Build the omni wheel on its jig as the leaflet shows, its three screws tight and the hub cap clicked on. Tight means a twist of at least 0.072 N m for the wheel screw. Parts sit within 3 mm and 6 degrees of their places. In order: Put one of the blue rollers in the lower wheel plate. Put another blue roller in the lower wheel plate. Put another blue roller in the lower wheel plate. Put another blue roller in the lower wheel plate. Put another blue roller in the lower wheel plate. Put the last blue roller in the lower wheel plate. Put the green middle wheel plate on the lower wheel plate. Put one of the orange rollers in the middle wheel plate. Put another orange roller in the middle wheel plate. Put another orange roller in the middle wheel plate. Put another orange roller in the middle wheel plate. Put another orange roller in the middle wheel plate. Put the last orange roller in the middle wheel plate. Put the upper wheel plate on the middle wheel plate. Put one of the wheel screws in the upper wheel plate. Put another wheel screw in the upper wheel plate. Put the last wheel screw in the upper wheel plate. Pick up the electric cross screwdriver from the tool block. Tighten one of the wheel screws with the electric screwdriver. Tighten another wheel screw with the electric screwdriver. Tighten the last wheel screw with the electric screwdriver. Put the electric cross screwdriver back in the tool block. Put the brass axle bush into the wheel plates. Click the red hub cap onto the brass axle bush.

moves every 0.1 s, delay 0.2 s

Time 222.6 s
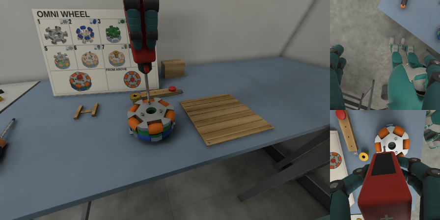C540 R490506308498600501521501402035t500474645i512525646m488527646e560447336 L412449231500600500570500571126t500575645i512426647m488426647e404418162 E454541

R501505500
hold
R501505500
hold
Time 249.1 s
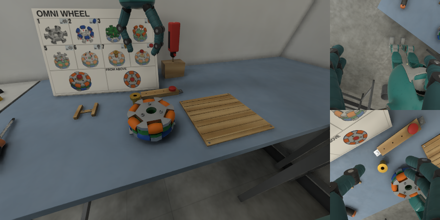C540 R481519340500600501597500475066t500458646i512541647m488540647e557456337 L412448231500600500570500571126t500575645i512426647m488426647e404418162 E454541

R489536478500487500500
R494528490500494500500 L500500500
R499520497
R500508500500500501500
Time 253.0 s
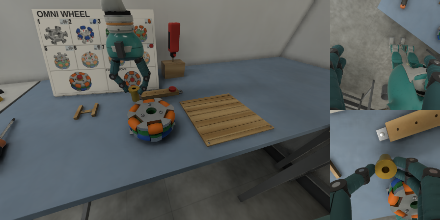C540 R475541327499600500600501500027t500477645i512521646m488522647e548468337 L412449231500600500570500571126t500575645i512426647m488426647e404418162 E454541

R521480467500511500500
R525492462500513500500e513490501
R525499462499512500500
R523502467499511499500
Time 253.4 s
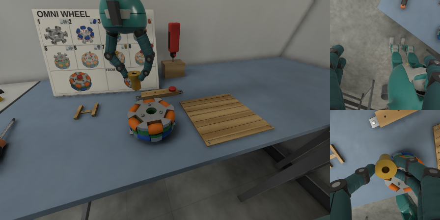C540 R480527318499600501600501490027t500477645i512521646m488522647e553461337 L412449231500600500570500571126t500575645i512426647m488426647e404418162 E454541

R516505477500507499500
R509509486500504500500
R503507493
hold
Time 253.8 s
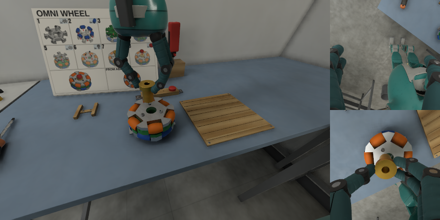C540 R490528304500600501597500475027t500477645i512521646m488522647e556459337 L412448231500600500570500571126t500575645i512426647m488426647e404418162 E454541

R500500500
hold
R501500500500500501500
R502503500500500506500
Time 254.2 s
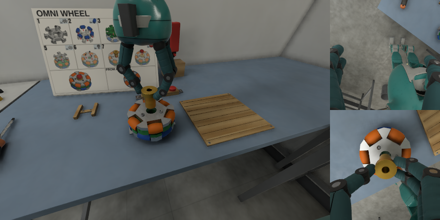C540 R491530303499600501596501474027t500477645i512521646m488522647e556460337 L412448231500600500570500571126t500575645i512426647m488426647e404418162 E454541

R504506500501500513500
R506506499503500516500
R506505498504500515500
R504504498502500510500
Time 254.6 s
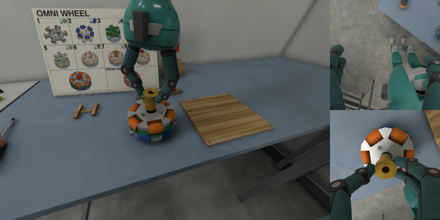C540 R492532303487599502595513473027t500477645i512521646m488522647e562461337 L412448231500600500570500571126t500575645i512426647m488426647e404418162 E454541

R502503499501500505500
R501502500
R502501500
R503500499
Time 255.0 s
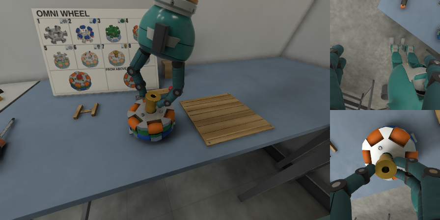C540 R493533302474596505593527474027t500477645i512521646m488522647e571462336 L412448231500600500570500571126t500575645i512426647m488426647e404418162 E454541

hold
R501500500500500499500
R501500500499500497500t500514495i500488496m500487496
R500500500499500495500
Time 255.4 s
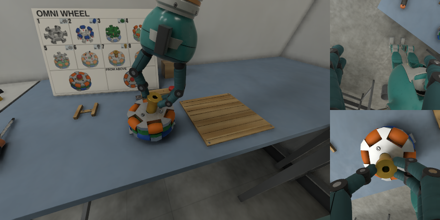C540 R494534302474596505593526474024t500479645i512520646m488520646e572462336 L412448231500600500570500571126t500575645i512426647m488426647e404418162 E454541

R498501500498500494500
R497502500497500492500
R496502501497500490500
R496502501497500489500
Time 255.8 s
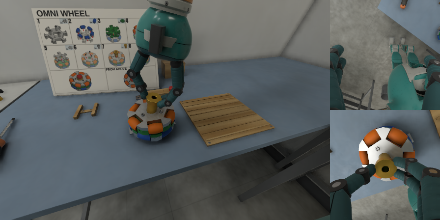C540 R493534302481598503595519474026t500477645i512521646m488521647e569462336 L412448231500600500570500571126t500575645i512426647m488426647e404418162 E454541

R496503501498500490500
R498503501499500494500
R499503500499500496500e492499500
R499503500499500496500e492499500
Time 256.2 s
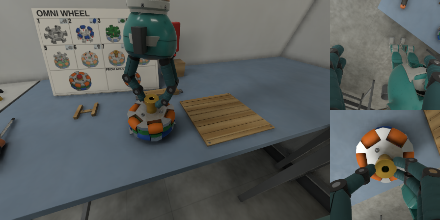C540 R492535303495600499596504473026t500477645i512520646m488521647e560464337 L412448231500600500570500571126t500575645i512426647m488426647e404418162 E454541

R498505501499500496500e491502500
hold
hold
hold
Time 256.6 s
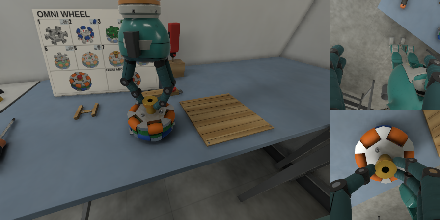C540 R491537303500600498596499473026t500477645i512520646m488521646e556464338 L412449231500600500570500571126t500575645i512426647m488426647e404418162 E454541

R503501502499500504500
R504500502499500508500
R505501501500500509500
R504502501500500507500
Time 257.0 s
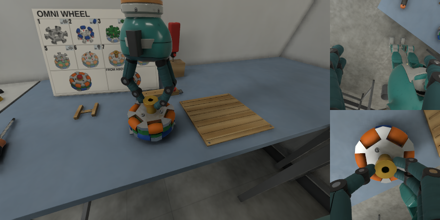C540 R491536303497600497596502473026t500477645i512520646m488521646e558464337 L412449231500600500570500571126t500575645i512426647m488426647e404418162 E454541

R502502503495500503500
R500501506489499499500
R497502507489500493500
R495501505492500489500
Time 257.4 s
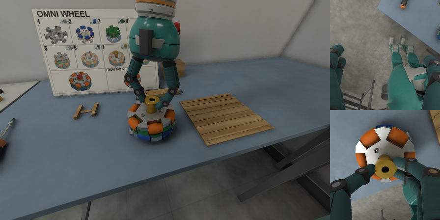C540 R492536303490599492596508473026t500477645i512520646m488521646e565463337 L412448231500600500570500571126t500575645i512426647m488426647e404418162 E454541

R494501502498499487500
R493501500503499487500
R494501497508499490500
R496501494512499495500
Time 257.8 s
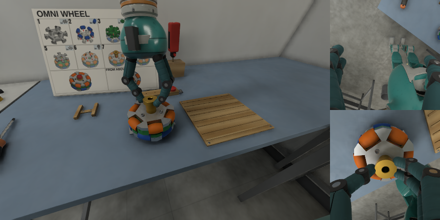C540 R490537304506598483596490474026t500477645i512520646m488521647e558465337 L412448231500600500570500571126t500575645i512426647m488426647e404418162 E454541

R499501493514499500500
R502500493513499505500
R504501495508500511500
R506501497503500513500
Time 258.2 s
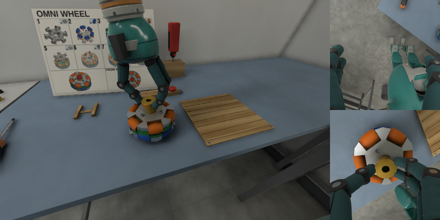C540 R490537302512599501596489473026t500478645i512521646m488521647e548465337 L412448231500600500570500571126t500575645i512426647m488426647e404418162 E454541

R505501500496499510500
R502502503491499505500e522496500
R499502503491500499500
R498502503494500495500
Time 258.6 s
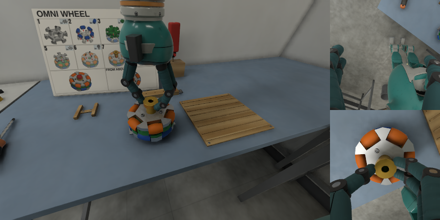C540 R491537302497600502596504473026t500477645i512521646m488520646e556464337 L412448231500600500570500571126t500575645i512426647m488426647e404418162 E454541

hold
R499499500
hold
hold
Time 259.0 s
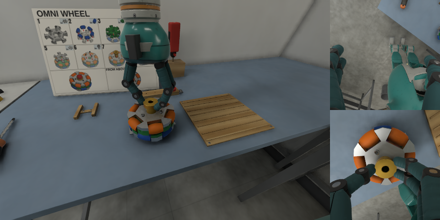C540 R491538303501600494596498473026t500477645i512521646m488520646e557464337 L412448231500600500570500571126t500575645i512426647m488426647e404418162 E454541

R500503500t500514495
R500506500i500490497
R500507500
R500507500i500489496
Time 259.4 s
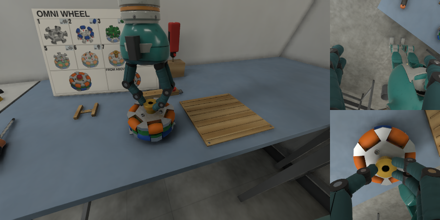C540 R491539303501600494596498473020t500481645i512518645m488518646e556464337 L412448231500600500570500571126t500575645i512426647m488426647e404418162 E454541

hold
hold
R500500501
hold
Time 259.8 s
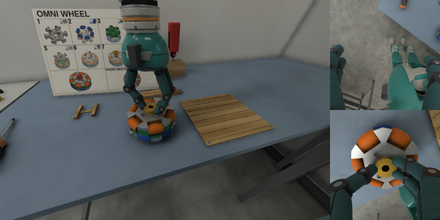C540 R491541303501600494596498473022t500480645i512519646m488519646e556465337 L412448231500600500570500571126t500575645i512426647m488426647e404418162 E454541

hold
R500500500t500512496i500492498m500491498
Rt500504499i500498499m500497499
Rt500498500i500502500m500502500
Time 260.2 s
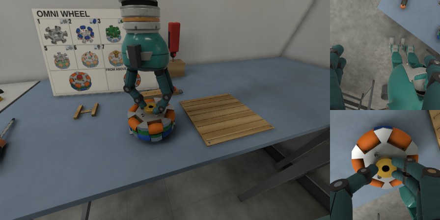C540 R491541303500600494596498473020t500481645i512518646m488518646e556465337 L412448231500600500570500571126t500575645i512426647m488426647e404418162 E454541

Rt500496500i500503500m500503500
Rt500495500i500504500m500504500
Rt500488500i500511500m500512500
Ri500509500
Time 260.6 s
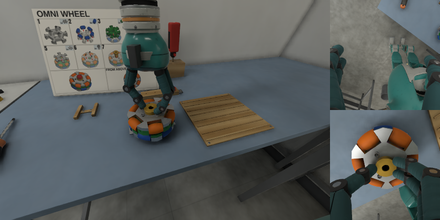C540 R491541303501600494596498473026t500478645i512521646m488521646e556465337 L412448231500600500570500571126t500575645i512426647m488426647e404418162 E454541

Rt500493500
Rm500503500
Ri500502500
R500498500
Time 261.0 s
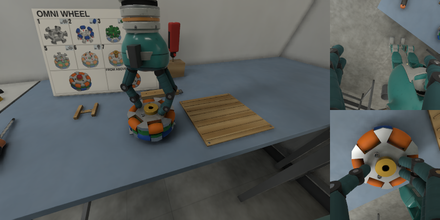C540 R491541303501600494596498473047t500467645i512530646m488532646e556465337 L412448231500600500570500571126t500575645i512426647m488426647e404418162 E454541

R500487500
R501476504500502500500
R508479522501515499500
R515488542501528499500
R520495552501534500500
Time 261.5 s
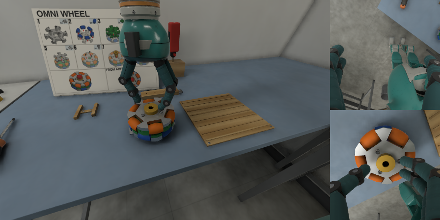C540 R491536304500600494596498472047t500467645i512532646m488532646e557462337 L412448231500600500570500571126t500575645i512426647m488426647e404418162 E454541

R521498556502537500500
R521500556503537499500e526490494
R520502554503536499500e518492495
R516511547502531499500
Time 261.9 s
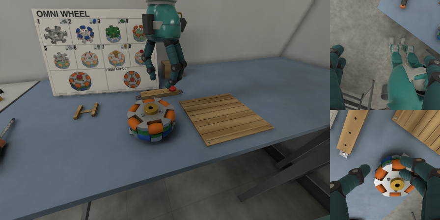C540 R499532325499600497572498430047t500467645i512532646m488532646e572458335 L412448231500600500570500571126t500575645i512426647m488426647e404418162 E454541

R513523537501525499500
R508525523501515499500
R503522509501506499500
R500513502501502500500
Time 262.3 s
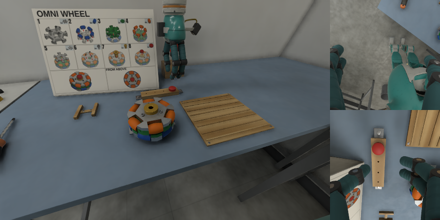C540 R506537345500600499531499405047t500467645i512532646m488532646e577457334 L412448231500600500570500571126t500575645i512426647m488426647e404418162 E454541

hold
R500500500
hold
R500502500t500503500i500497500m500496500
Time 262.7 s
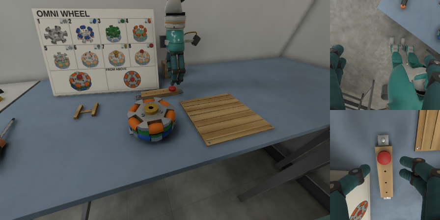C540 R507543348500600500525500403047t500467645i512532646m488532646e576460335 L412448231500600500570500571126t500575645i512426647m488426647e404418162 E454541

R501510501t500502500i500499500m500498500
R502519501t500508499i500495500m500494499
R502522501t500501500i500499500m500499500
R501520501t500507499i500495499m500494499
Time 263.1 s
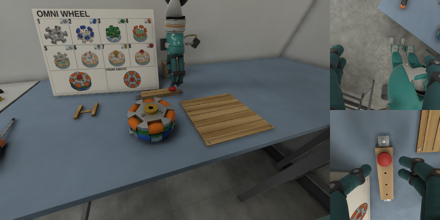C540 R507546348500600500526500403044t500469645i512530646m488529646e576461335 L412448231500600500570500571126t500575645i512426647m488426647e404418162 E454541

R500512501t500499501i500499501m500500501
Rt500504500i500497500m500497500
Rt500497501i500501501m500502501
hold
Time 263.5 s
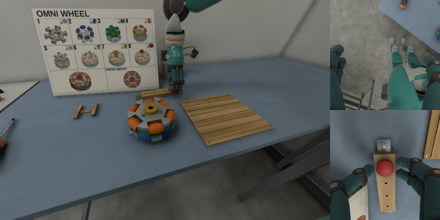C540 R508553349500600500526500403036t500473645i512527646m488526646e575465335 L412448231500600500570500571126t500575645i512426647m488426647e404418162 E454541

Rt500503500i500497500m500496500
Ri500495500
Rt500505500i500495500m500495500
Rt500504500i500495500m500495500
Rt500504500i500495500m500495500
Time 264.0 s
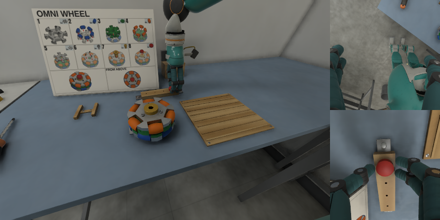C540 R508553349500600500526500403030t500476645i512524647m488523647e575465335 L412448231500600500570500571126t500575645i512426647m488426647e404418162 E454541

Rt500499500i500495500m500495500
Rt500499500i500495500m500499500
Rt500501500i500499500
Rt500509498i500496499m500495499
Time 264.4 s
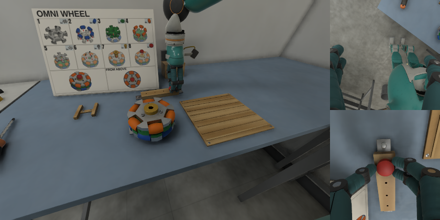C540 R508553349500600500526500403025t500477646i512519647m488519647e575465335 L412448231500600500570500571126t500575645i512426647m488426647e404418162 E454541

Rt500514496i500492497m500490497
Rt500517493i500488495m500487495
Rt500513495i500489496m500489496
Rt500510497i500491497m500490497
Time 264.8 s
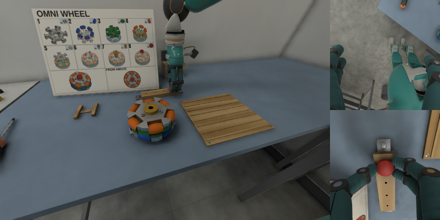C540 R508553349500600500526500403022t500479645i512519647m488519647e575465335 L412448231500600500570500571126t500575645i512426647m488426647e404418162 E454541

Rt500509497i500490496
R500499500
R500491500
R500483500
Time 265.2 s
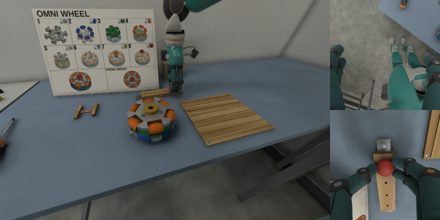C540 R508553349500600500526500403022t500480645i512519647m488519647e575465335 L412448231500600500570500571126t500575645i512426647m488426647e404418162 E454541

R500479500i500493498
R500479500
R499478500
R500478499
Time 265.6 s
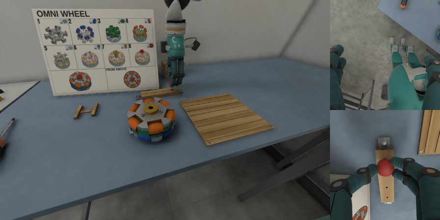C540 R508546349500600500526500403021t500480645i512517646m488519647e576462335 L412448231500600500570500571126t500575645i512426647m488426647e404418162 E454541

R499477498
R497477493e500487499
R493481480
R488488465
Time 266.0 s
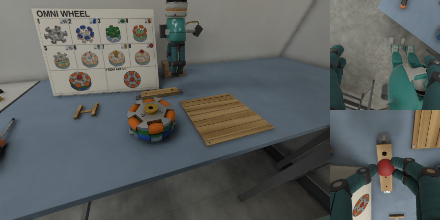C540 R507536348500600500526500403021t500480645i512517646m488519647e578458334 L412448231500600500570500571126t500575645i512426647m488426647e404418162 E454541

R484494455
R482498451
R482500449
R482500449
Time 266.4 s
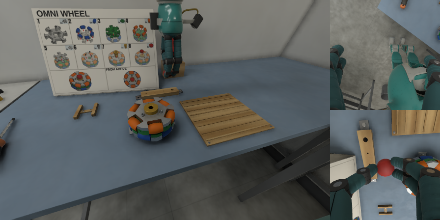C540 R501531332500600501526501403021t500480645i512517646m488519647e575455335 L412448231500600500570500571126t500575645i512426647m488426647e404418162 E454541

R482501452
R484502456e468506503
R489506469
R494509481
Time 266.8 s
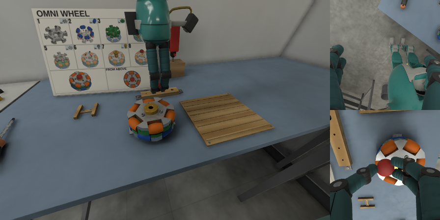C540 R493531310500600501526501403021t500480645i512517646m488519647e563459337 L412448231500600500570500571126t500575645i512426647m488426647e404418162 E454541

R498508491
hold
hold
hold
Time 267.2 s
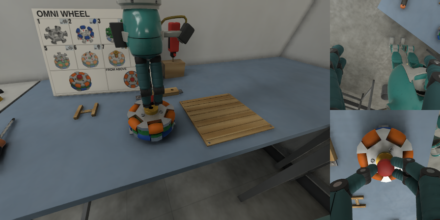C540 R491534303500600500526500403021t500480645i512517646m488519647e555462337 L412448231500600500570500571126t500575645i512426647m488426647e404418162 E454541

R500503501
R500505502
R500505501
R500505500
R500504500
